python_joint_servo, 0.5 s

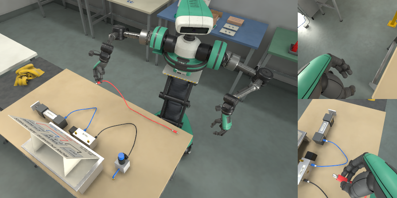R joints 55 88 -39 111 75 -92 136, 458 -442 325, 50 35 -79, -18 -85 -49, 7, tips 15 35 124, 24 57 125, 6 56 124, -10 43 56, -22 42 51. L joints 28 82 -27 121 67 -77 91, 430 330 206, -3 -43 -90, -63 -70 35, 25, tips 15 -27 125, 24 -67 126, 6 -67 126, -10 -40 66, -21 -40 59. Torso joints 324. Base. Camera 1196 170 1184, -63 -23 -74, -38 92 4
right.servo_j([0.966, 1.543, -0.676, 1.941, 1.307, -1.605, 2.377])
right.gripper.move(0.007)
right.move_thumb(0.015, 0.035, 0.124)
right.move_index(0.024, 0.057, 0.125)
right.move_middle(0.006, 0.056, 0.124)
right.move_ring(-0.010, 0.043, 0.056)
right.move_little(-0.022, 0.042, 0.051)
left.servo_j([0.487, 1.435, -0.478, 2.113, 1.169, -1.348, 1.596])
left.gripper.move(0.025)
left.move_thumb(0.015, -0.027, 0.125)
left.move_index(0.024, -0.067, 0.126)
left.move_middle(0.006, -0.067, 0.126)
left.move_ring(-0.010, -0.040, 0.066)
left.move_little(-0.021, -0.040, 0.059)
torso.move(0.324)
base.move(0.000, 0.000, 0.000)

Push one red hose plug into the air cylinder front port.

right.servo_j([0.966, 1.542, -0.676, 1.941, 1.307, -1.607, 2.377])
right.gripper.move(0.000)
right.move_thumb(0.017, 0.056, 0.116)
right.move_index(0.022, 0.045, 0.121)
right.move_middle(0.006, 0.048, 0.120)
right.move_ring(-0.011, 0.043, 0.056)
right.move_little(-0.021, 0.041, 0.051)
left.servo_j([0.487, 1.435, -0.479, 2.111, 1.170, -1.347, 1.594])
left.move_thumb(0.014, -0.028, 0.125)
left.move_little(-0.022, -0.040, 0.059)
base.move(0.012, -0.135, 0.023)
